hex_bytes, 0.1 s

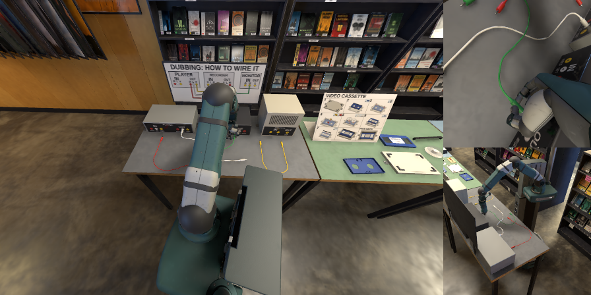R 88 718 652, 61 79 -3, -79 61 12, 2, tips 19 34 107, 19 56 108, 6 45 63. Base. Head -75 52. Camera 750, 0 78 62, 100 0 0

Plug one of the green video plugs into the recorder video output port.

7C380A8087FE7D97CAFFF800800800800800800800800800800800800800800
